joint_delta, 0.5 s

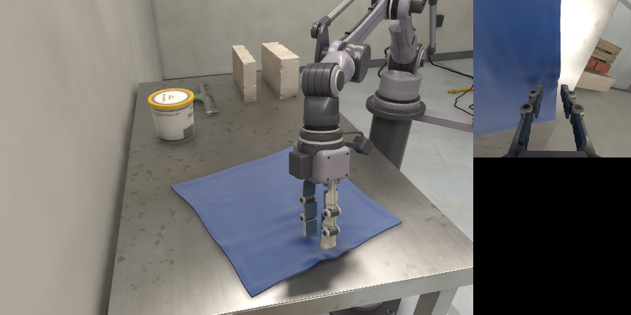R joints -1 54 100 9 78 28, 686 47 48, 21 16 -96, 45 86 24, 33. Camera 1103 192 460, -69 -50 -53, -57 82 -3

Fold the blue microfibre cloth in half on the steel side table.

R401395568412612598500
